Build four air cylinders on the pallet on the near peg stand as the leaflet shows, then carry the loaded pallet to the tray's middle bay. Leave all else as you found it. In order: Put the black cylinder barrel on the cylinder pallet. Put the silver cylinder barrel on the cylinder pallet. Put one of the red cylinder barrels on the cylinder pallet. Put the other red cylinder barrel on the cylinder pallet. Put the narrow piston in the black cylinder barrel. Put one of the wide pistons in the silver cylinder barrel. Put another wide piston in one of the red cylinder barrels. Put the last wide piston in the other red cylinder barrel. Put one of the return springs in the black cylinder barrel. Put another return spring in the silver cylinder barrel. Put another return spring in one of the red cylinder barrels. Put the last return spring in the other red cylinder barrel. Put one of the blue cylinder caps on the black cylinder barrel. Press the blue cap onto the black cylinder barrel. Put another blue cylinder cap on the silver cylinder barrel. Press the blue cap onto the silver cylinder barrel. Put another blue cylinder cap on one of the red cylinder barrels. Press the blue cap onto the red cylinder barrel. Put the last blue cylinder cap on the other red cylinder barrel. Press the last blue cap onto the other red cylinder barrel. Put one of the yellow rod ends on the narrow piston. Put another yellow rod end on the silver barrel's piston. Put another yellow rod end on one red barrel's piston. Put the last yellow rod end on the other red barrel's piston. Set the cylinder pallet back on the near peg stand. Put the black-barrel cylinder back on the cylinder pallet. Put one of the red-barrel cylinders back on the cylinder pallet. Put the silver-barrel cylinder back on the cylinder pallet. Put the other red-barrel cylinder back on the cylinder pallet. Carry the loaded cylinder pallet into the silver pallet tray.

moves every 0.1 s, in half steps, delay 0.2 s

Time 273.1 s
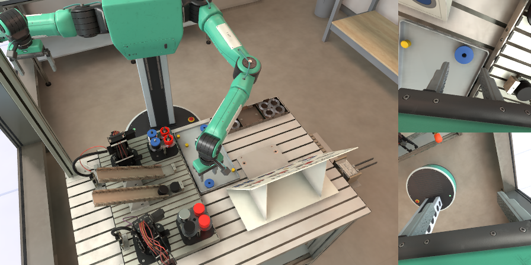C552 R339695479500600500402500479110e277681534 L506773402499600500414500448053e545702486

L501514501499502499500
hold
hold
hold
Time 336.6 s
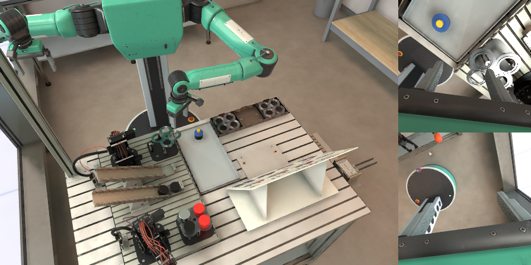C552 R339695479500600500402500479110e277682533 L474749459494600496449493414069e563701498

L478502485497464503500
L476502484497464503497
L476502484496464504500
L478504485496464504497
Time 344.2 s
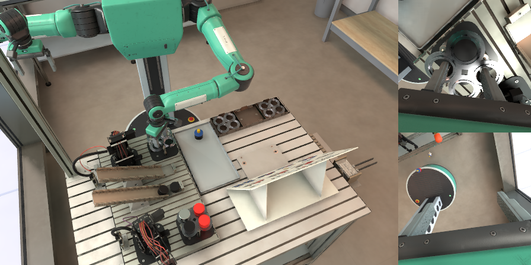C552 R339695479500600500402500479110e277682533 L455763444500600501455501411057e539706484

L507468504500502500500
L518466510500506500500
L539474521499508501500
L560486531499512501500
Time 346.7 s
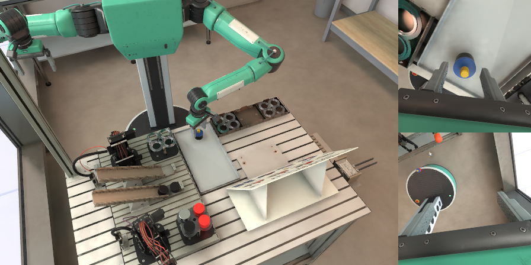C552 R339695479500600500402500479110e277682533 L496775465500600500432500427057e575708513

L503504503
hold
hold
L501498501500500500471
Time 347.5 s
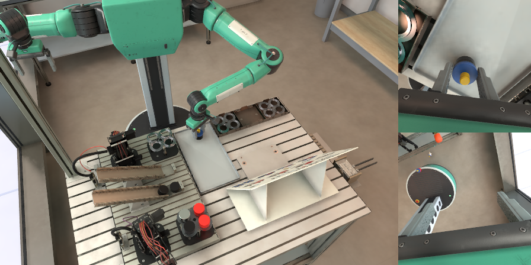C552 R339695479500600500402500479110e277682533 L495779465500600500432500427039e574710513

hold
L501488501
L499472501
L492448497
L483428491500502500500
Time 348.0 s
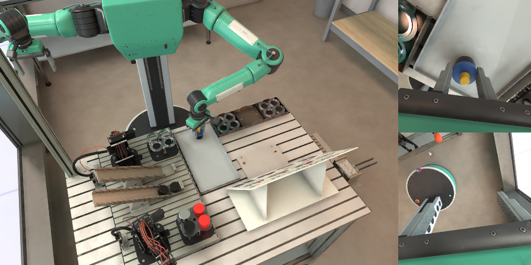C552 R339695479500600500402500479110e277682533 L496778465500600500432500427039e574709513

L467418479500504500500
L450420467
L435430460500504500500
L424442454
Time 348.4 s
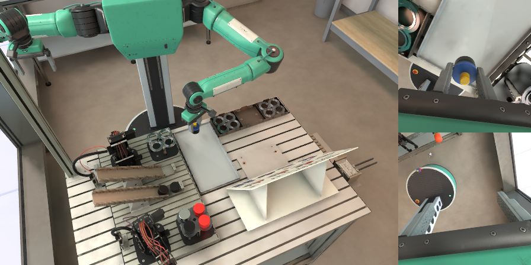C552 R339695479500600500402500479110e277682533 L488760460500600500431500428039e570702505

L418456451500504500500
L415468448499504501500
L412480445499504501500
L412490445499504501500
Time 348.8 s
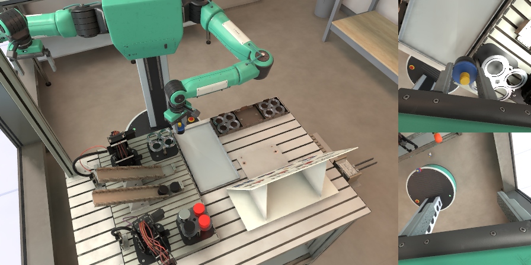C552 R339695479500600500402500479110e277682533 L471751449500600500428500430039e554699491

L421502451499504501500
L435512460499504501500
L457516475499504501500
L478516488
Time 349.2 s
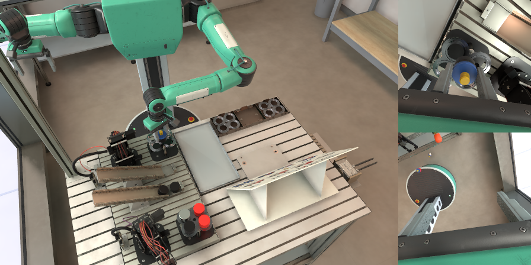C552 R339695479500600500402500479110e277682533 L454751438500600500426500432039e537699481

L493508496
L500502500
hold
hold
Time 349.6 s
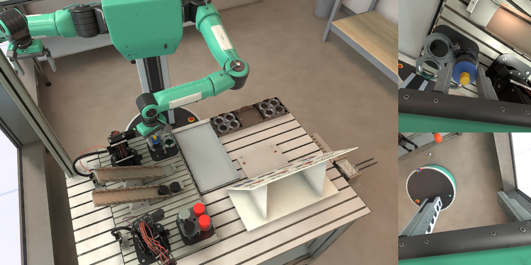C552 R339695479500600500402500479110e277681533 L451753436500600500426500433039e533700480

L503500503
L503502503
L504504502
L501508501
L501510501
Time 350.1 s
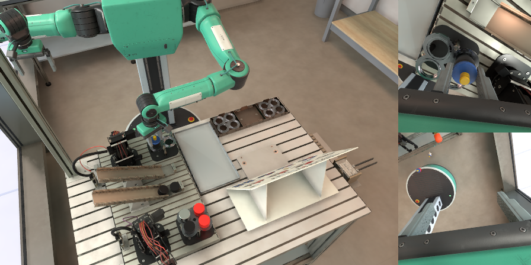C552 R339695479500600500402500479110e277682533 L451754436500600500426500433039e533700480

L501510501
L503506503
L501504504
hold
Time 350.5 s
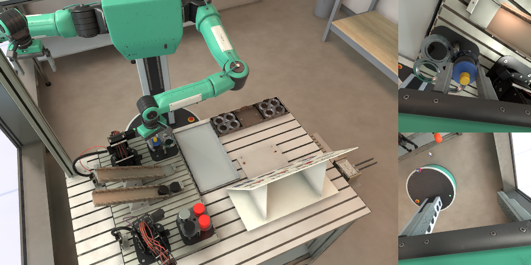C552 R339695479500600500402500479110e277682533 L451756435500600500426500433039e533701480

hold
L501498501
hold
hold
hold
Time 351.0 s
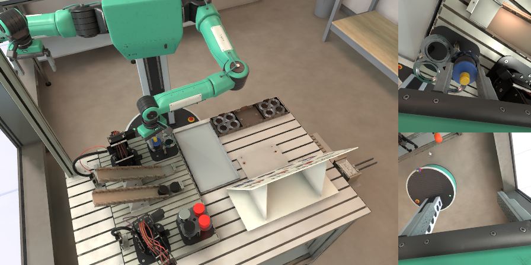C552 R339695479500600500402500479110e277682533 L451756435500600500426500433039e533701480

L503498503500500500510
L503498503500500500508
hold
hold
L500496503
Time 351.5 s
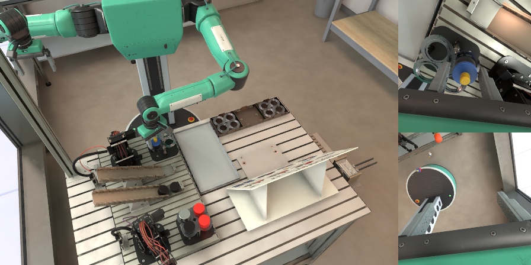C552 R339695479500600500402500479110e277682533 L451756436500600500426500433047e533701480

L500490503
L500478503
L501458501
L503444506501502501503
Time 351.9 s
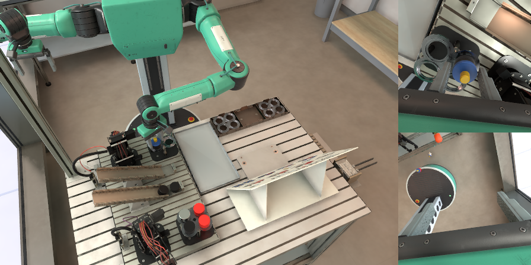C552 R339695479500600500402500479110e277682533 L451754436500600500426500433047e533700480

L506442521506506503500
L514448541510508507505
L524454566514512512500
L529458586515514513503
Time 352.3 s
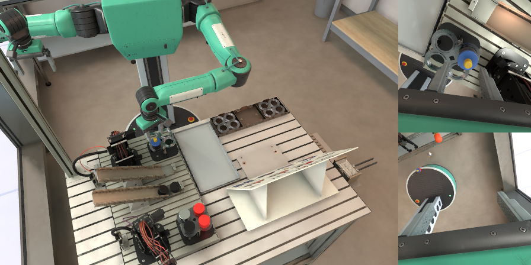C552 R339695479500600500402500479110e277682533 L452743440497600504423500436053e537695480

L533464596517514512500
L534470600518512510503
L535474601518512510500
L537476603518514510503
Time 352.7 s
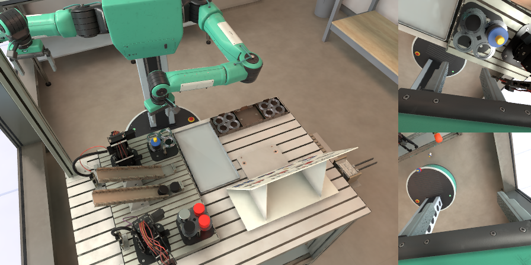C552 R339695479500600500402500479110e277682533 L458735459489598515417500444059e549696486

L538478604518514510500
L535480604520514509504
L535482604521514511500
L534482597521514511503
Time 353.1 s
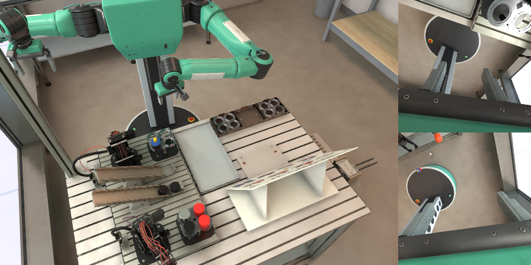C552 R339695479500600500402500479110e277682533 L465730481484594529412500452066e560699495

L530486584520512509500
L524490566517510506500
L516494543514508503500
L506496521508506503500
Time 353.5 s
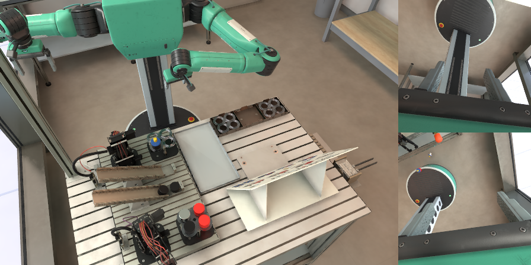C552 R339695479500600500402500479110e277682533 L471727498481589542408499460069e568702503

L503498509
hold
L503498503
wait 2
L500498503503500500500
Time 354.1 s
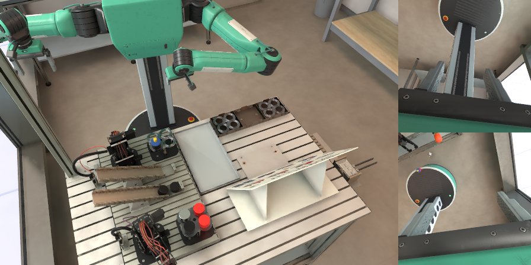C552 R339695479500600500402500479110e277682533 L472727501481587546407499463069e568703504

L500498506507500502500
L498496510514500506500
L497492514518500508500
L495490521525500509500
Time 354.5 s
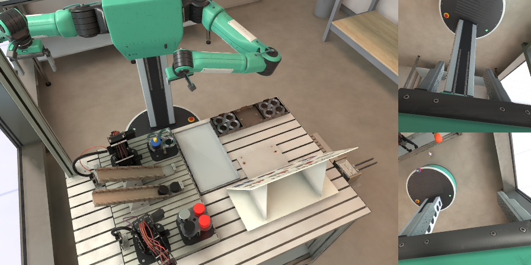C552 R339695479500600500402500479110e277682533 L472727502479584551407500463069e568704504

L494486525529500511500
L494486525531500512500
L492486524528500512500
L494490520524500511500
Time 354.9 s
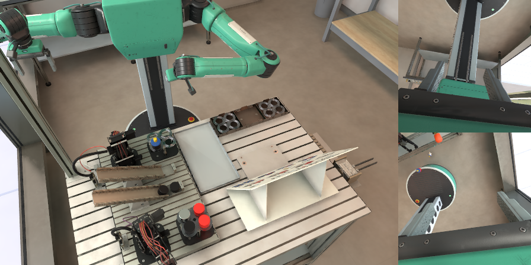C552 R339695479500600500402500479110e277682533 L470724506473570567407500463069e568709505

L497492514520500509500e500512506
L498494510514500506500
L500496506508500503500
L501498504
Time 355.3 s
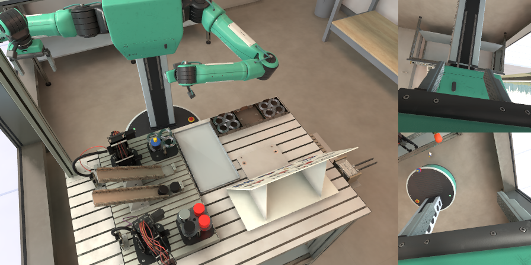C552 R339695479500600500402500479110e277682533 L469722509469557576407500463069e568712507

hold
hold
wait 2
B499500500
B498499500
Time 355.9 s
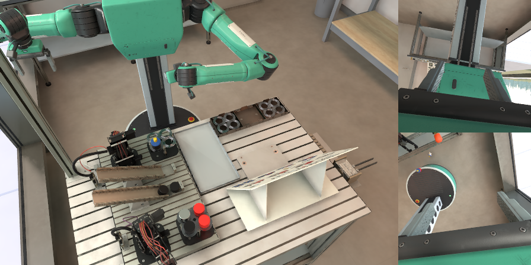C552 R339695479500600500402500479110e277682533 L469722509469556577407500463069e568712507

B496498500
B495498500
B494498500
B493498500
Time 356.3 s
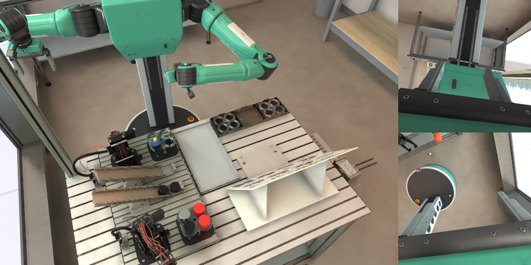C552 R338695480500600500402500479110e276682535 L468722510469556577407500463069e567712508

B492498500
B491497500
B490496500
B489496500
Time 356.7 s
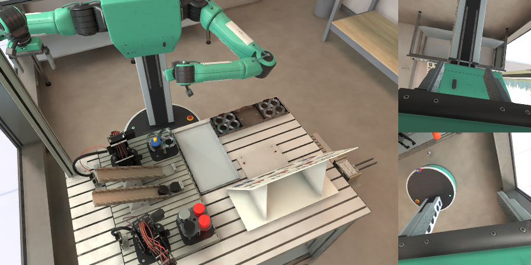C552 R337695483500600500402500479110e274682538 L466722513469556577407500463069e565712511

B488496500
B487496500
B487496500
B486495500
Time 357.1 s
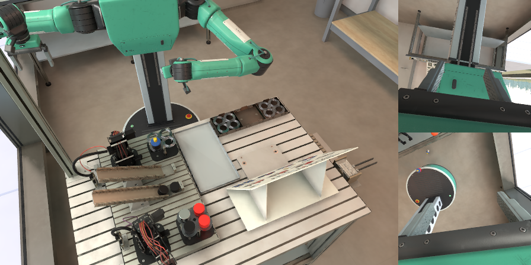C552 R334695488500600500402500479110e271682542 L463722518469556577407500463069e562712516

B486495500
B485495500
B485495499
B484494500
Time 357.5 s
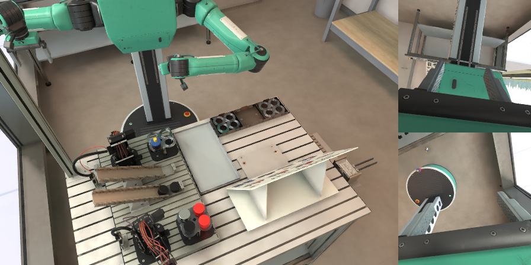C552 R331695493500600500402500479110e268682548 L460722523469556577407500463069e559712521

B484494500
B484495500
B484495500
B484495500
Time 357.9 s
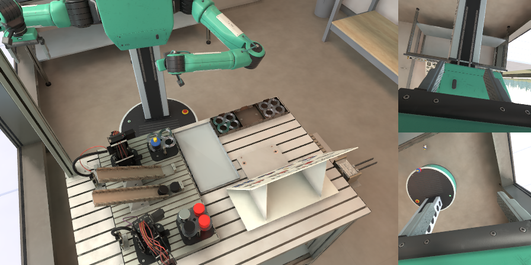C552 R327695500500600500402500479110e264682554 L456722530469556577407500463069e555712527

B484494500
B484494500
B484495500
B484495499
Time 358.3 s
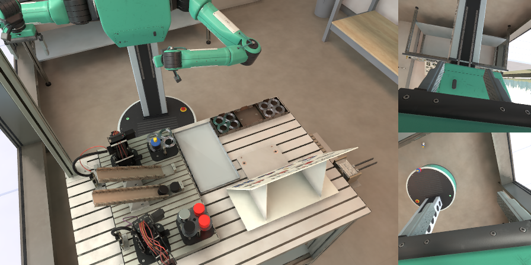C552 R323695506500600500402500479110e260682560 L453722536469556577407500463069e551712534

B485495500
B486495500
B486495500
B487495500
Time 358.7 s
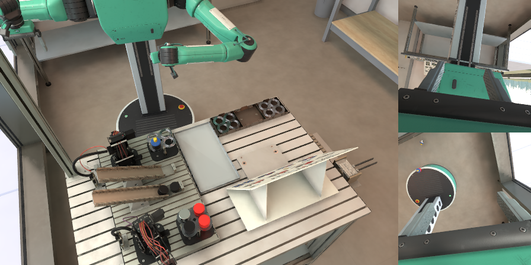C552 R320695511500600500402500479110e258682565 L449722541469556577407500463069e549712538

B488496500
B489496500
B489497500
B490497500
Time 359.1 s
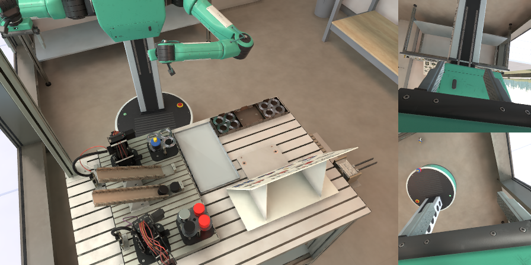C552 R316695517500600500402500479110e254682571 L446722547469556577407500463069e545712544

B491497500
B492497500
B493498500
B495498500
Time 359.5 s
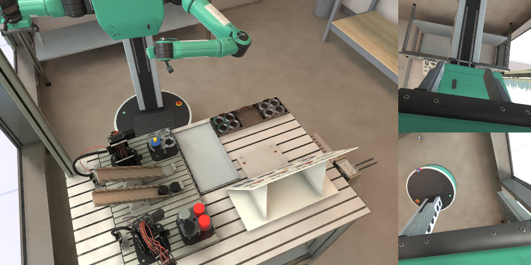C552 R314695521500600500402500479110e252682575 L444722550469556577407500463069e543712548

B496498500
B497499500
hold
B499500500
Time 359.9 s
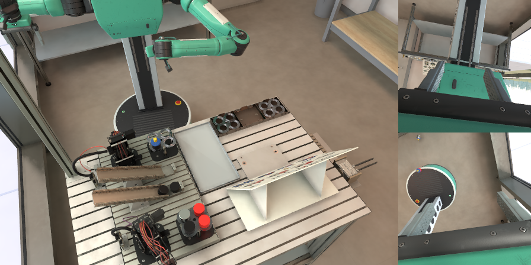C552 R313695522500600500402500479110e251682577 L443722552469556577407500463069e542712550

hold
hold
hold
hold
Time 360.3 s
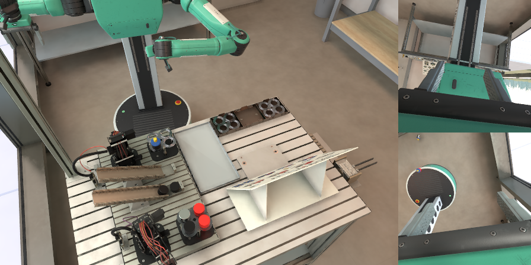C552 R313695523500600500402500479110e251682577 L443722552469556577407500463069e542712550

hold
R503504503e500506497 L503506503e500508500
R503518503e500520497 L503520503e500520500
R501534501e500534497 L501534501e499536499
R501544501e500542500 L501544501e499546499
R500554503e500546503 L500554503e499552501
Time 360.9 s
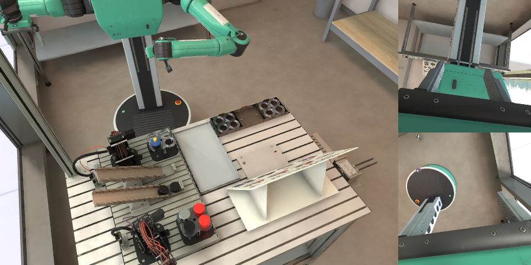C552 R313698523500600500402500479110e251686577 L443726552469556577407500463069e542716550

R501550504e500546503 L501552504e500548503
R503542503e500542497 L503544503e500544500
R503538503e500540494 L503540503e500542500
R503540503e500542497 L501540501e499542499
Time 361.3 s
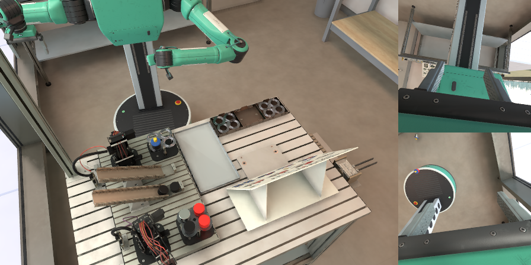C552 R313709522500600500402500479110e251695578 L443737552469556577407500463069e542727550

R501540501e500540497 L501540501e499542499
R500540503e500542497 L500540503e499544499
R501532504e502542493 L500534503e499540499
R503520503e500534489 L501522501e500530497
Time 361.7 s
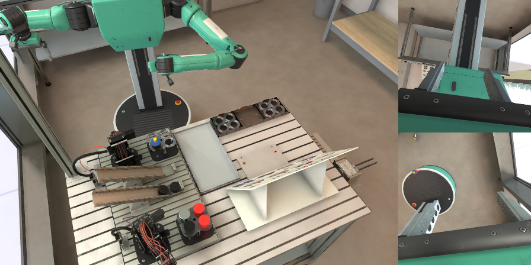C552 R313718522500600500402500479110e251705578 L443746552469556577407500463069e542736550

hold
hold
hold
L501502504
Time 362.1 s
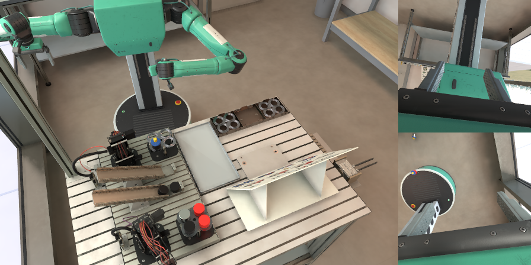C552 R313722522500600500402500479110e251709577 L443750552469556577407500463069e542740550

hold
hold
L501502501496498498500
L500510500490498495500
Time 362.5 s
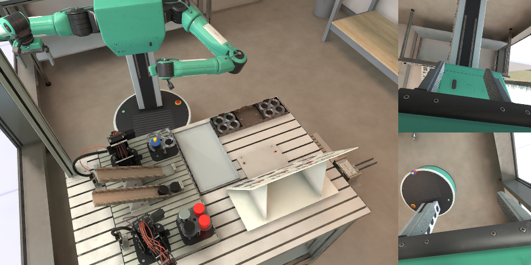C552 R313722522500600500402500479110e251709577 L443750552469556577407500463069e542740550

L499528501483496494500
L494552503476494492500
L491576505469492488500
L487596504466490485500
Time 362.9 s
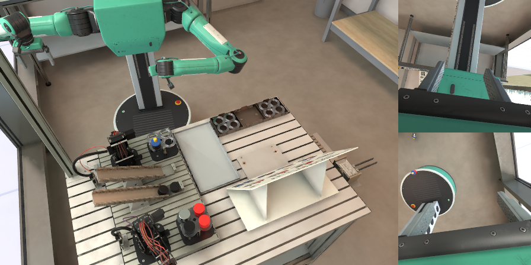C552 R313722522500600500402500479110e251709577 L442754552469564571408500461069e542740551

L487608504466490485500e497522508
L487610504469492485497e494524505
L489612505469492485500
L489612505469492485500
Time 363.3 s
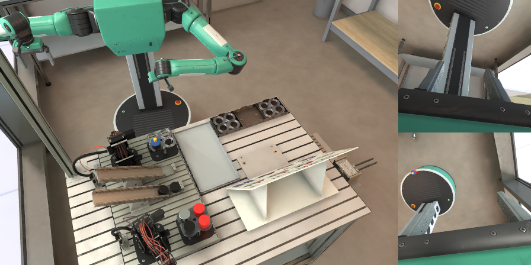C552 R313722523500600500402500479110e251709577 L439776553474581552411500455068e541745552

L490610504469492485500
L489608502472492485500
L489610502472492485500
L490610504472492485500
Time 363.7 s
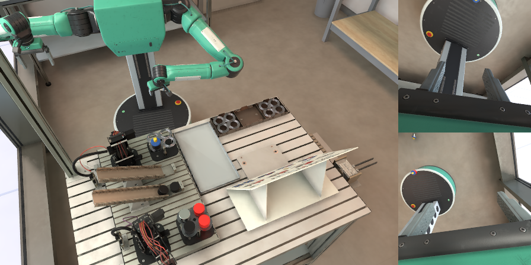C552 R313722523500600500402500479110e251709577 L437800553481593532414500450066e537754554

L490608504474492484500
L491608503475492485500
L491608503475494485500
L493608504476494484497
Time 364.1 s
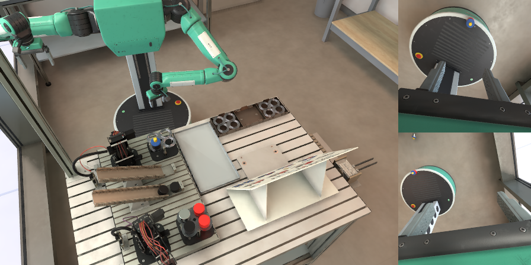C552 R313722523500600500402500479110e251709577 L434824554491599513417500445066e530765556

L493608504476494484500
L491608503476494484500
L493606504478492485500
L493606504478492485500
